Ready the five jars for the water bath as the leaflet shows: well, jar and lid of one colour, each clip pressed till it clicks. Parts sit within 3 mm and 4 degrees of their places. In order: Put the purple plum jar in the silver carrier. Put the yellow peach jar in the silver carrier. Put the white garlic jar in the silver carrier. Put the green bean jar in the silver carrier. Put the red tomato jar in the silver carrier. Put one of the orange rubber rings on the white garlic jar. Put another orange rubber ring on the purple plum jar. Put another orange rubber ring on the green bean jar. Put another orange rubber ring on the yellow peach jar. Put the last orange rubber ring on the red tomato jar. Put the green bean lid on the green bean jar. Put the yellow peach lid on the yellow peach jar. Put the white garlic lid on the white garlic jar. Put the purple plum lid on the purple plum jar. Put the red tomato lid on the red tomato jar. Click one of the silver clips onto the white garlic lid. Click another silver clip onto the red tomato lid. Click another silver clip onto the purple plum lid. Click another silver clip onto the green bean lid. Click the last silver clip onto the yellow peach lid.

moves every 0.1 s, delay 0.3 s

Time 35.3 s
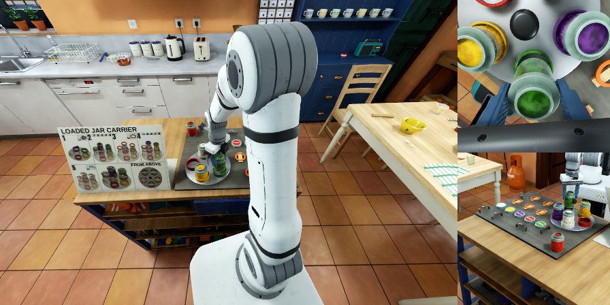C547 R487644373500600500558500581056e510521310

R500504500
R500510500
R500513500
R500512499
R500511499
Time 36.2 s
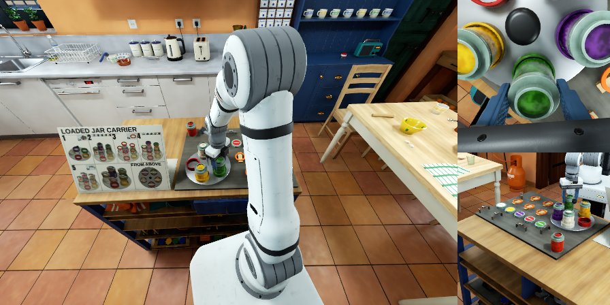C547 R487650373500600500558500581056e509523315

hold
hold
hold
R500501500500500500514
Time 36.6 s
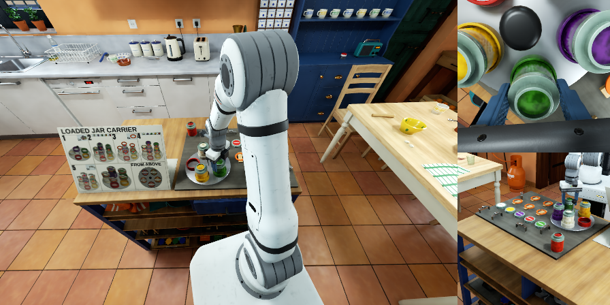C547 R487653373500600500558500581056e508524317

R500501500500500500512
hold
hold
R501498500
R501491500
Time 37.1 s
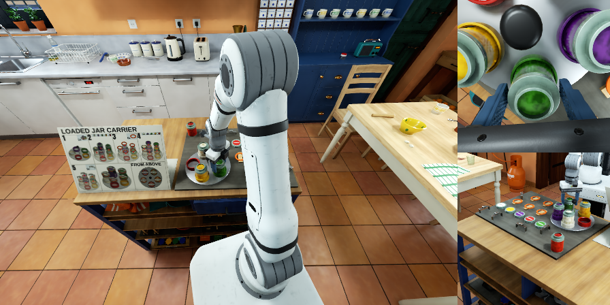C547 R487654373500600500558500581067e508524317

R500481500500500500508
R499469501
R497460504500501500500
R491460516500503500500
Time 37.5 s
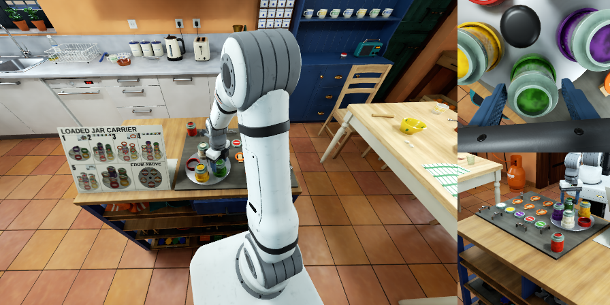C547 R487651373500600500558500581068e508524316

R483466527500506500500
R477480537500508500500
R474492542501508501500
R473501545501507501500
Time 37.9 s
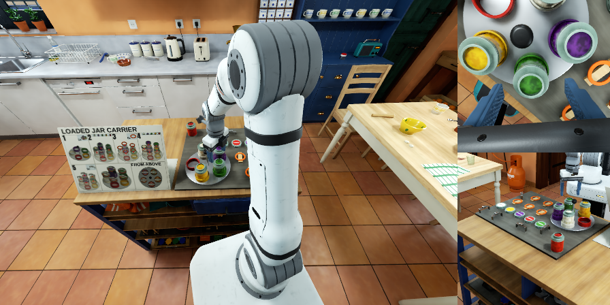C547 R484636377500600500561500580076e510520309

R473505545501507501500
R473507544501508501500
R474508544501508501500
R474509544501507501500
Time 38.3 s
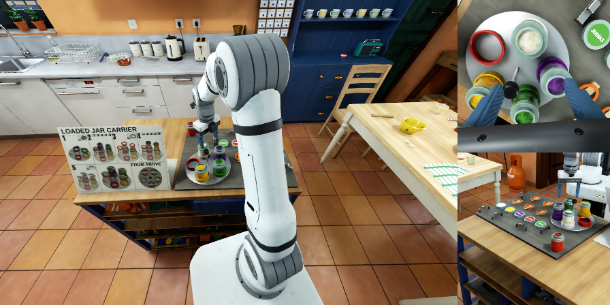C547 R473633395499600501569500572076e505525319

R473509544501507501500
R473509544501508500500
R473508544501508500500
R474509544502507501500
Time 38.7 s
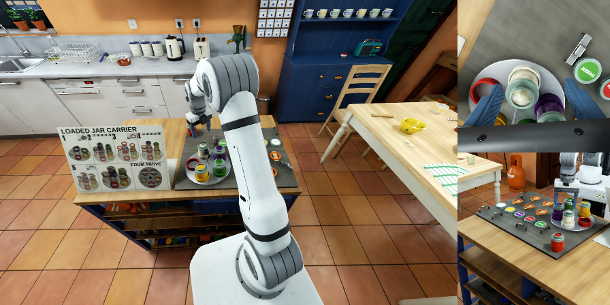C547 R462636413499600501577500564076e498536334

R474509543502507501500
R476508541501508501500
R478507537501508501500
R483506528501508501500
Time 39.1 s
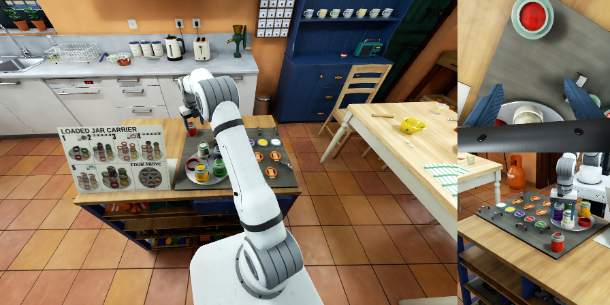C547 R451639432499600503583500555076e490552348

R488503519501507501500
R494501510501504501500
hold
hold
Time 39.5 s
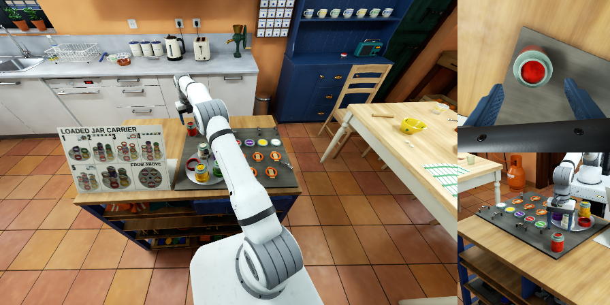C547 R443642446498600503589500545076e484574359

hold
hold
hold
R500507501
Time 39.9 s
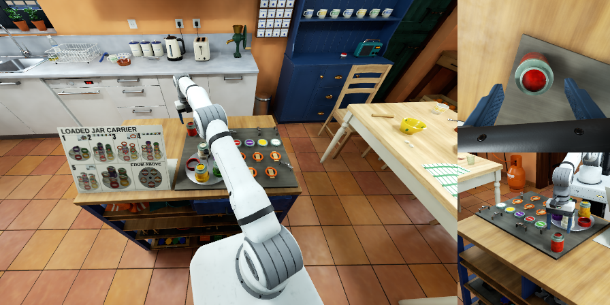C547 R442642448498600504590500543076e483580361

R500514502
R500519502
R500518500
R500518499
R500517500
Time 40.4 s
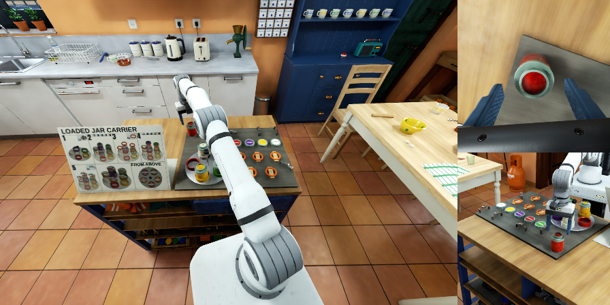C547 R442645448498600504590500543076e483581362

R500515500
R500510500
R500505499
hold
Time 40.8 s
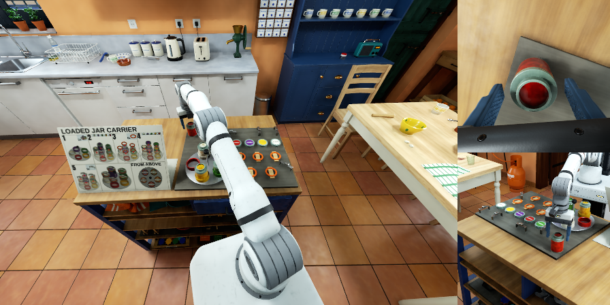C547 R442653448498600504590500543076e482583362

hold
R500499500500500500471
hold
R500500500
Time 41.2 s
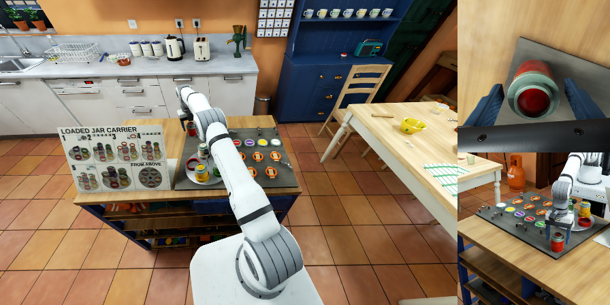C547 R442656448498600504590500543076e482584363

hold
hold
hold
hold
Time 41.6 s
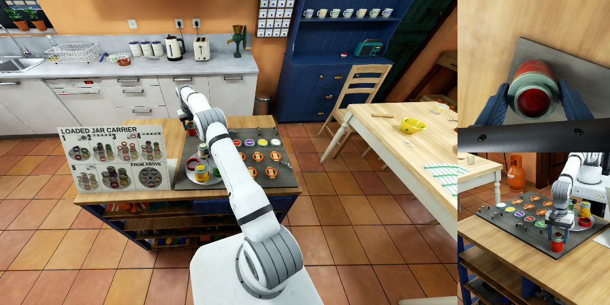C547 R442656448498600504590500543056e482584363

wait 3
R500499500
R500492500
R500483499
R501471493
R503465487
R503471483
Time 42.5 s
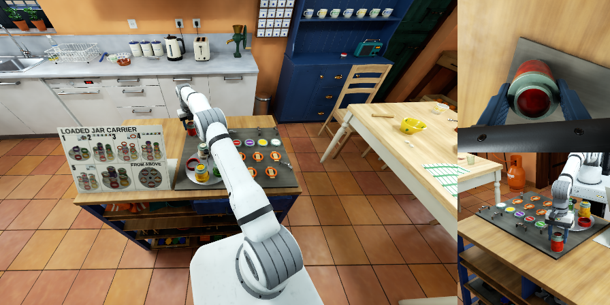C547 R442654448498600504590500543056e482584362

R503482484
R502492491
R501497497
hold
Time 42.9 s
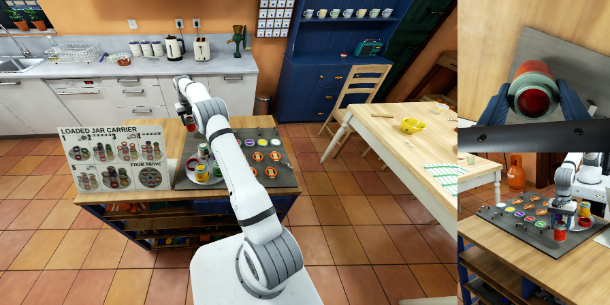C547 R443643443498600504590500543056e483573359

hold
hold
hold
R501490495
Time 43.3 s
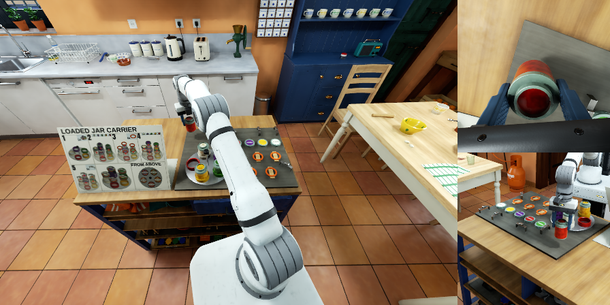C547 R443642441498600504590500543056e484569356

R502481489
R504473477
R506472466
R507471457
R508472451
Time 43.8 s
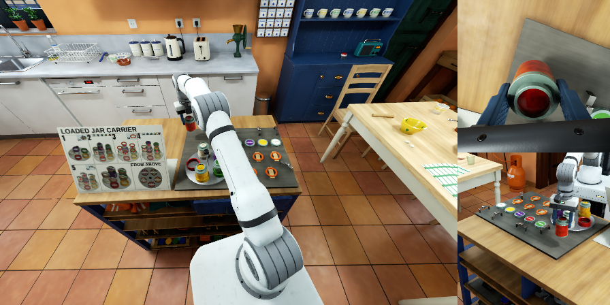C547 R443639439498600504590500543056e485565354

R509473448
R509475447
R510477446
R510480446
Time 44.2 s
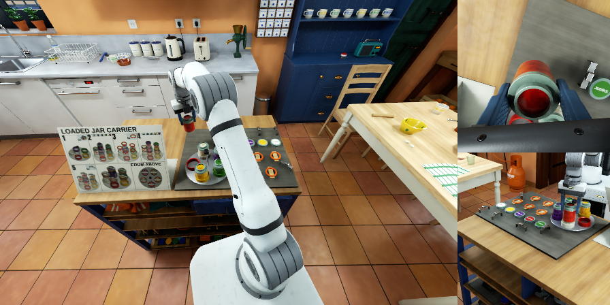C547 R446628423498600505590500543056e489546341

R509490445
R509504448
R507526461
R504542477
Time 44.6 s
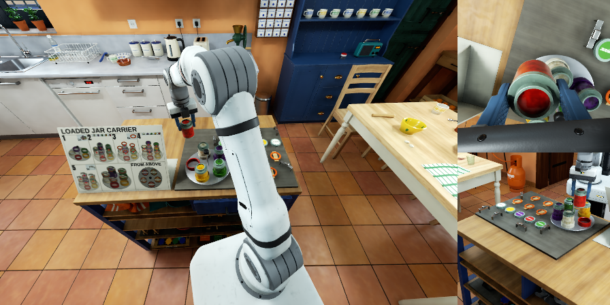C547 R450619400498600505590500543056e496530322

R501548490
R500543497
R501532499
R501522500
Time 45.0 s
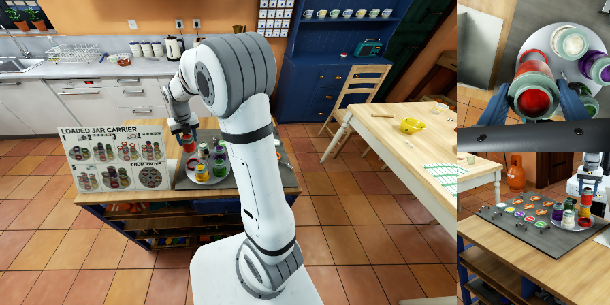C547 R453628384498600504590500543056e498525314

R500511500
hold
hold
hold
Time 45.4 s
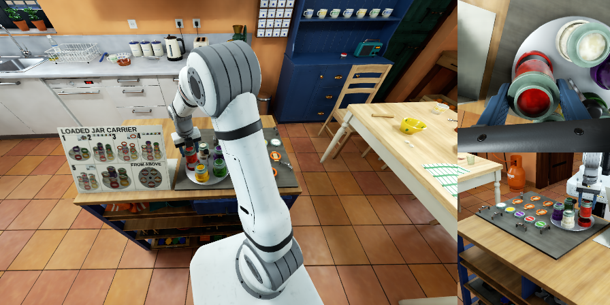C547 R453643383498600504590500543056e495528319

R501504500
R501509499
R500512499
R500512499
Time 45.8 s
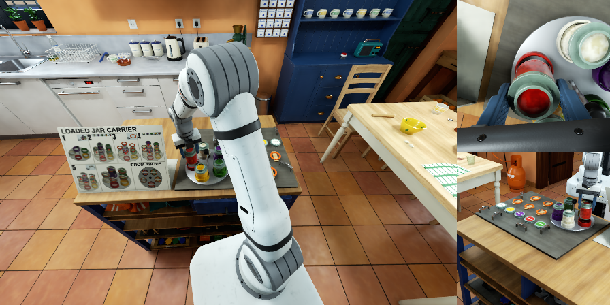C547 R453644383498600504590500543056e495528319

R500512500
R501511500
R500510500
R500507500
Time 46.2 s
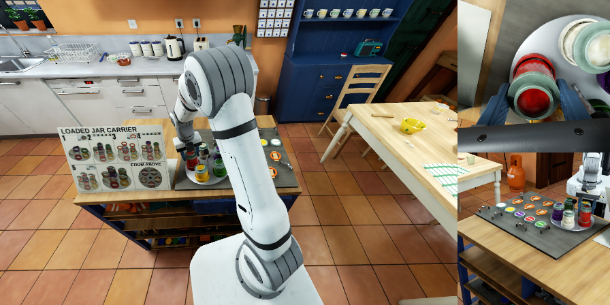C547 R453649383498600504590500543056e493530321

R500503499
hold
R500499500
hold
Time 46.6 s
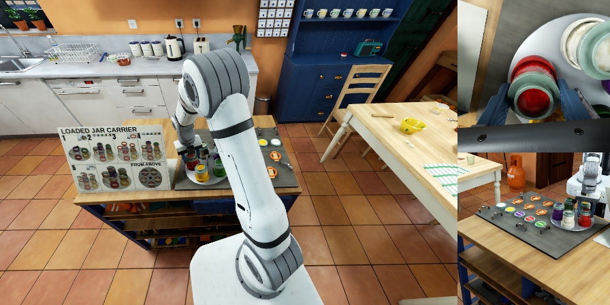C547 R453653383498600504590500543056e492532324

R500500500500500500514
R500500500500500500513
hold
hold
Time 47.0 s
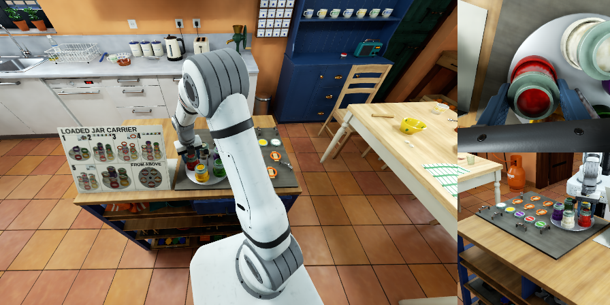C547 R453653383498600504590500543056e492532324

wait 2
R501498499
R501491500
R500481500501500500504
R500469500
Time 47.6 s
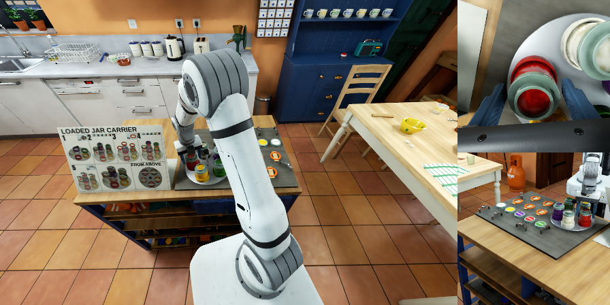C547 R453653383498600504590500543069e492532324

R500459499500500500500
R503451500
R508450502
R522459504499500499500
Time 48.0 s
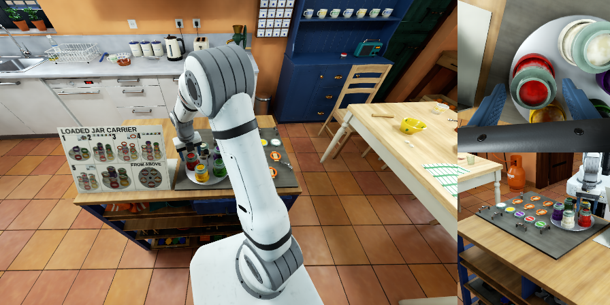C547 R453646383498600505590500543073e494529320

R536472507
R546490509
R550506510499500500500
R551517509
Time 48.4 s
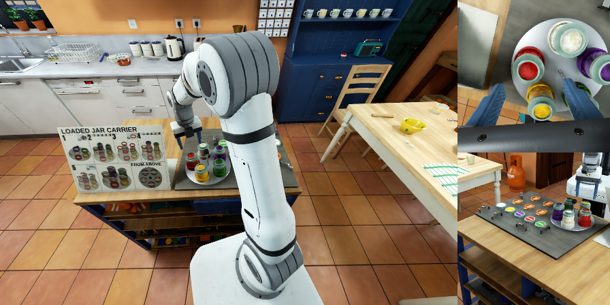C547 R457627384498600504590500543073e501523312

R550521510499500499500
R549522509
R548523509
R549523509500500499500
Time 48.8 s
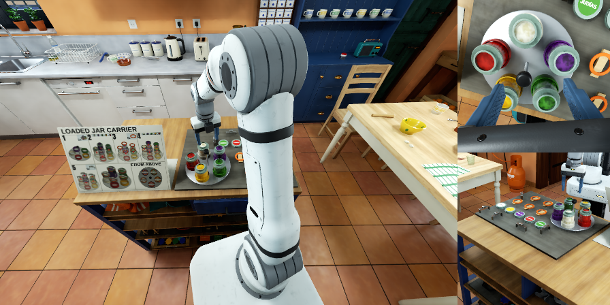C547 R477627387498600503590501543073e509522312

R549523509
R549523509499500499500
R548523509
R548523509
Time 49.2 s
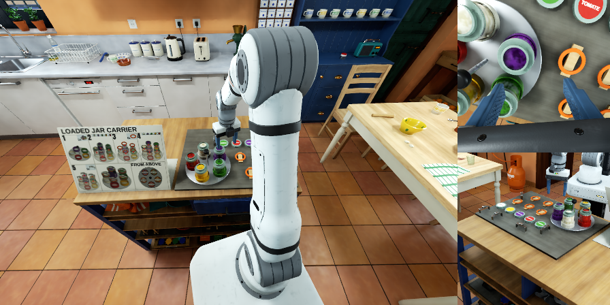C547 R498637391498600502590500543073e514523317

R548522509500500499500
R545520508
R539518507499500499500
R530514505
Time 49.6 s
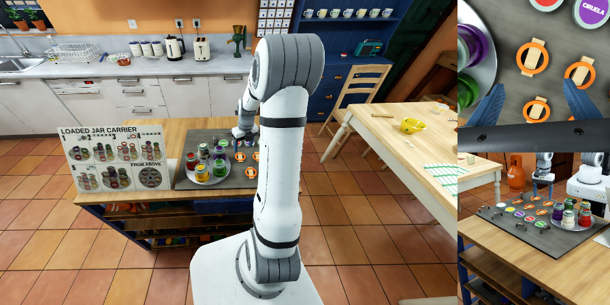C547 R518646395499600501590501544073e521527325

R520510504
R510505502
hold
hold
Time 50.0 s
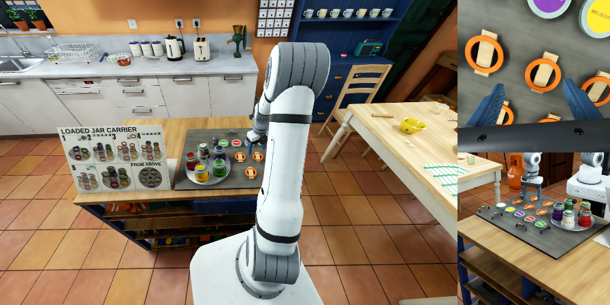C547 R534654398499600500590501544073e528531332

hold
hold
R500507500
R499515499
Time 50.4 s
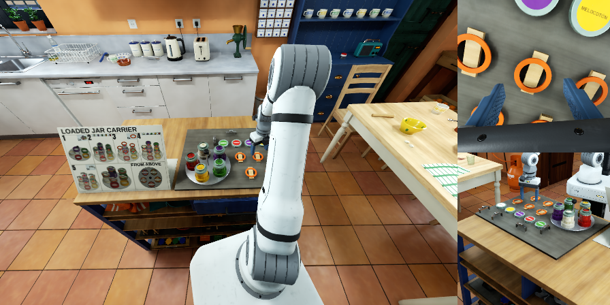C547 R537655399500600500590500544073e530532333

R499519499
R499518500
R500515500
R500511500
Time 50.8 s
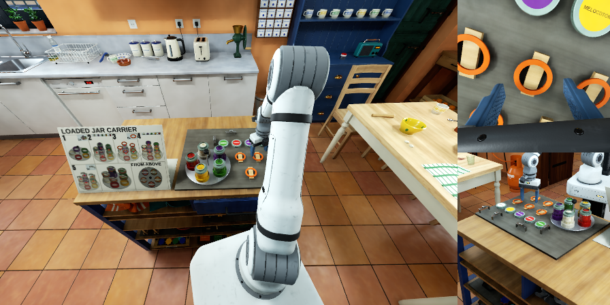C547 R537658398500600500590500543073e530533335

R500506500
R500502499
hold
R500500500500500500481
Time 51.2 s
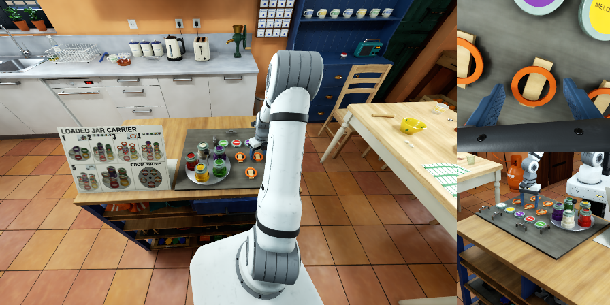C547 R537665398500600500590500543073e530536338

hold
hold
hold
hold
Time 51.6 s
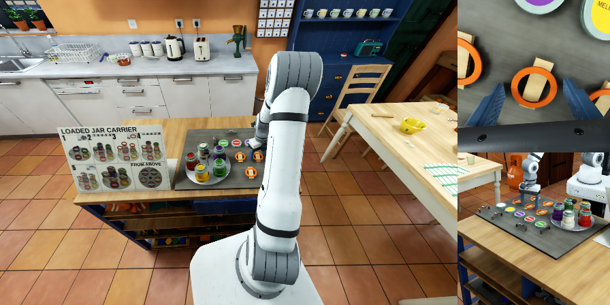C547 R537665398500600500590500543073e530536339

hold
hold
R500500500500500500496
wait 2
R500498500
R500492500
R500483500
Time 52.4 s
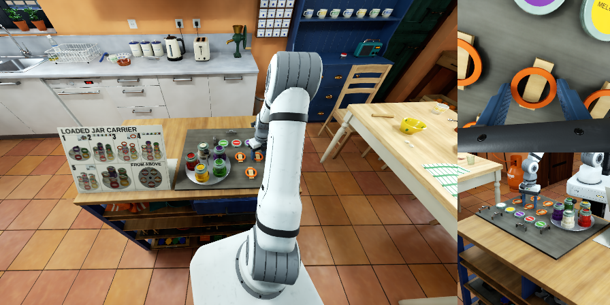C547 R536666398500600500590500543056e530536339

R497472500
R493465500
R489471500
R487482500
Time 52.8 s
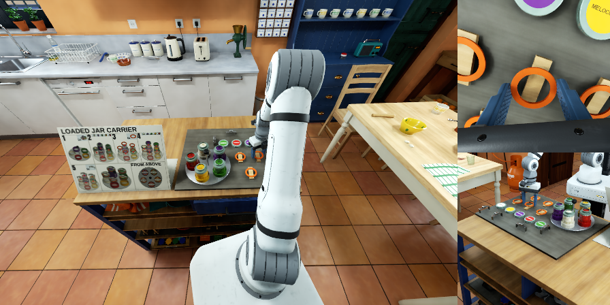C547 R536661398500600500590500543056e530535337

R491493500
hold
R500500500
hold
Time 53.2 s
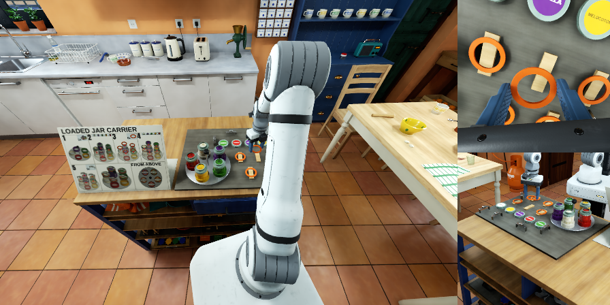C547 R532651399500600500590500544056e527530330

R499498500
R496491500
R490484500
R476481501
R462483501
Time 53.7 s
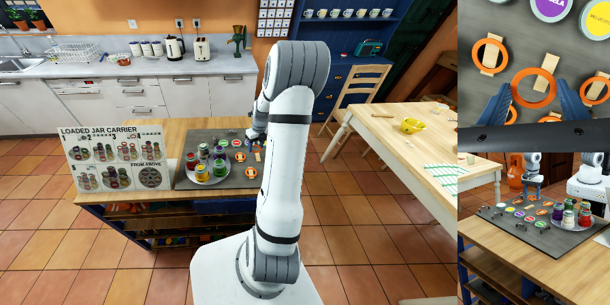C547 R531650398500600500590500543056e527530330

R453488501
R451493502
R450496502
R450498501
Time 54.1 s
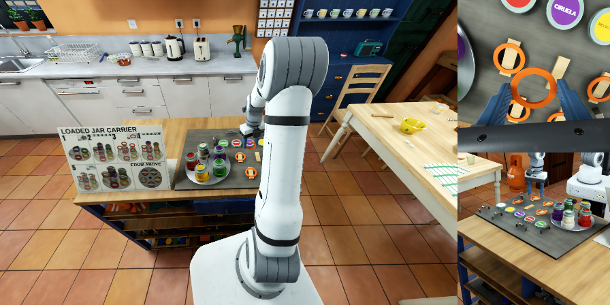C547 R522643399500600500590500544056e523527326

R450499501
R450499502
R450500502
R450500501
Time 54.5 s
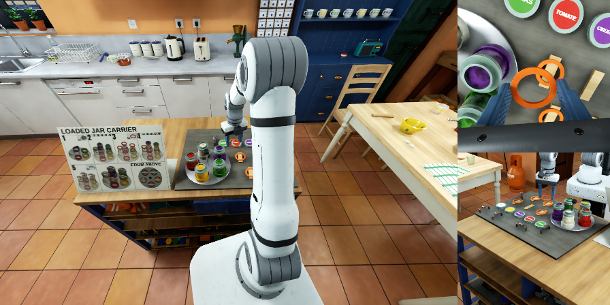C547 R501641399500600500590500543056e514528326

R453500501
R457499501
R467499501
R477499501
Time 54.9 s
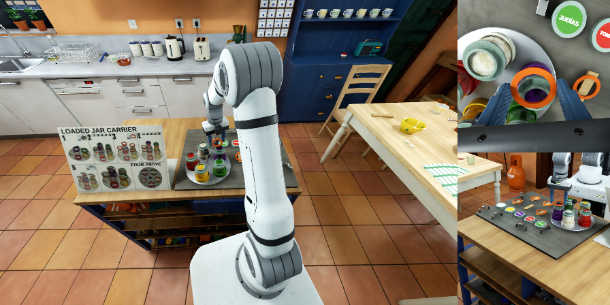C547 R481641400500600500590500543056e505530328

R489500500
hold
hold
hold
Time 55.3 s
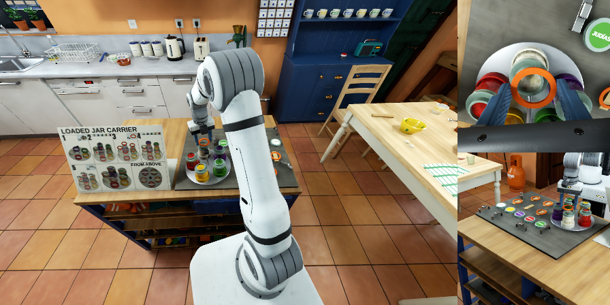C547 R466641401500600500590500543056e499533330

hold
R500505499
R500510499
R500512500
